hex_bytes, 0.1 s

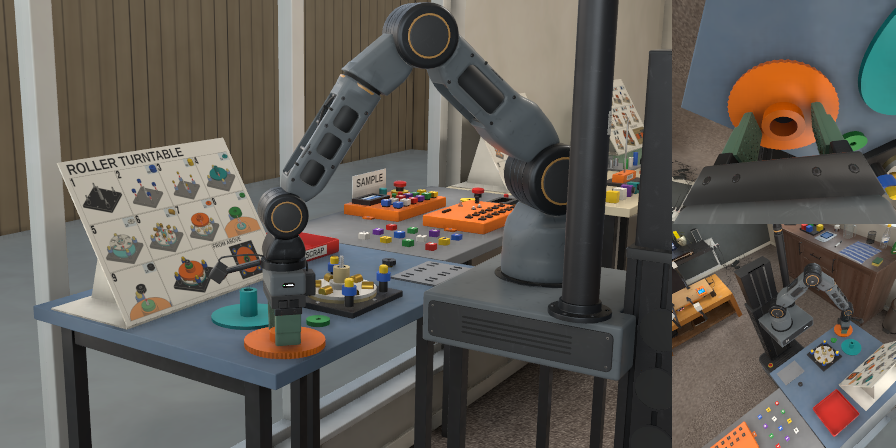R -80 471 1370, 0 100 0, -21 0 98, 62. Base. Camera 496, 0 22 98, 100 0 0

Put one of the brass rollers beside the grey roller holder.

7F780179D80080080055F800800800
